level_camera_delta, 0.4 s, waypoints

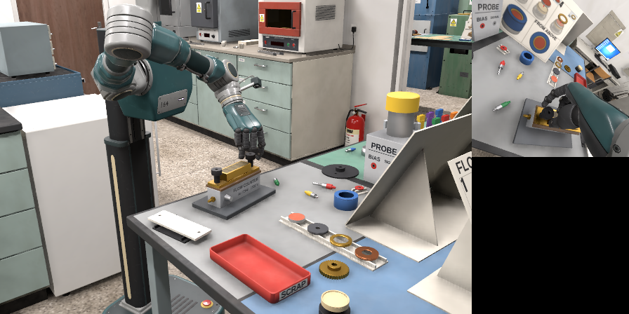R 28 413 1154, 0 100 0, 56 0 -83, 4, tips -2 34 125, 31 62 126, 7 43 72, -9 40 65, -21 39 58. Base. Camera 524, -1 34 94, 100 2 0

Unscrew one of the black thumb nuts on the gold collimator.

R500500500500500500509t518496499i484504499m500500500r500500500l501500499 B500500500
